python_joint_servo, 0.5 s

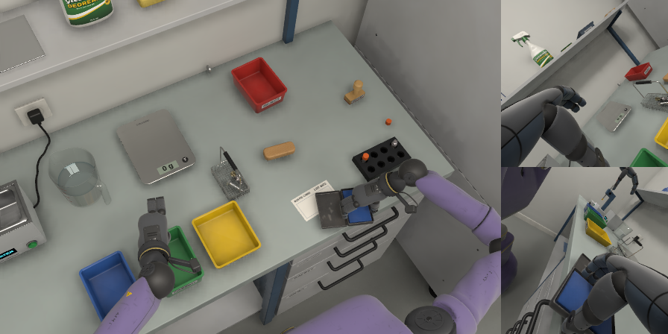R joints 65 81 -52 107 115 -66 -47, 455 -361 37, 1 6 -100, 39 92 6, 67, tips 17 -3 106, 26 80 107, 7 80 107. L joints 147 44 -118 114 64 -46 71, 581 151 254, 43 -13 -89, -85 26 -45, 83, tips 16 11 104, 26 -92 107, 7 -92 107. Torso joints 260. Camera 78 245 1393, 41 -26 -87, -49 -87 4
right.servo_j([1.139, 1.415, -0.907, 1.876, 2.012, -1.159, -0.828])
right.gripper.move(0.067)
right.move_thumb(0.017, -0.003, 0.106)
right.move_index(0.026, 0.080, 0.107)
right.move_middle(0.007, 0.080, 0.107)
left.servo_j([2.571, 0.773, -2.058, 1.995, 1.125, -0.806, 1.232])
left.gripper.move(0.083)
left.move_thumb(0.016, 0.011, 0.104)
left.move_index(0.026, -0.092, 0.107)
left.move_middle(0.007, -0.092, 0.107)
torso.move(0.260)

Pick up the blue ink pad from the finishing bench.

right.servo_j([1.113, 1.416, -0.917, 1.877, 2.006, -1.129, -0.846])
right.gripper.move(0.052)
right.move_thumb(0.017, 0.024, 0.107)
right.move_index(0.026, 0.059, 0.105)
right.move_middle(0.007, 0.070, 0.107)
left.move_thumb(0.017, 0.011, 0.104)
